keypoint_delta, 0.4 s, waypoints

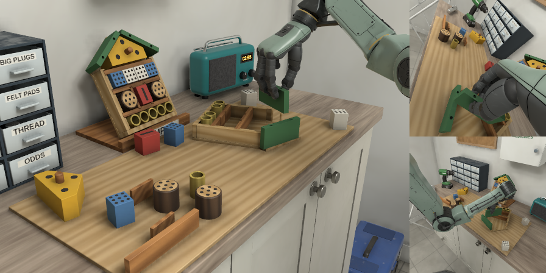R 180 320 1018, -2 100 1, -93 -1 -36, 9, tips 20 41 149, 31 68 150, 8 69 150, -13 51 67. Base. Camera 469, 0 40 92, 100 0 0

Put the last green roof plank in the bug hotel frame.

R546522557496501499511501508t505518495i498489496m499493497r500500500
